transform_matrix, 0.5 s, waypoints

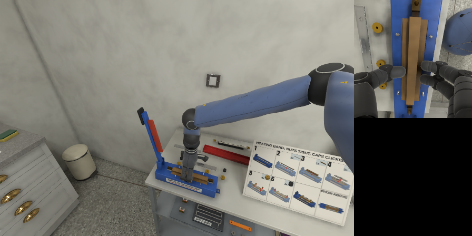R 668 29 75, 0 -1 -100, -98 19 0, 28, tips 0 -26 159, 15 25 160, -15 25 160. Camera 147 11 766, 83 14 -54, 16 -99 0
matrix: -0.187 -0.982 0.003 0.668 -0.982 0.187 -0.006 0.029 0.005 -0.004 -1.000 0.075; gripper: 0.028; thumb: 0.000 -0.026 0.159; index: 0.015 0.025 0.160; middle: -0.015 0.025 0.160

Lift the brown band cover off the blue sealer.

matrix: -0.186 -0.983 0.003 0.668 -0.983 0.186 -0.003 0.029 0.002 -0.004 -1.000 0.072; gripper: 0.022; thumb: 0.000 -0.021 0.159; index: 0.015 0.021 0.160; middle: -0.015 0.021 0.160
